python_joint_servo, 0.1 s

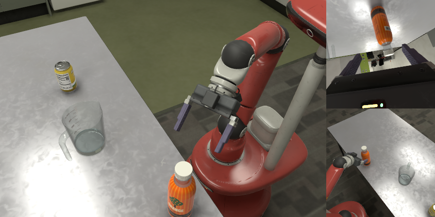R joints -17 -24 9 99 5 56 4, 381 197 957, 67 35 -65, -41 91 7, 110. Torso joints 180. Camera 668 559 1540, -32 -61 -73, -89 46 0
arm.servo_j([-0.303, -0.427, 0.157, 1.731, 0.086, 0.970, 0.068])
arm.gripper.move(0.110)
torso.move(0.180)

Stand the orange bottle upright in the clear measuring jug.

arm.servo_j([-0.349, -0.458, 0.129, 1.829, 0.114, 0.749, -0.011])
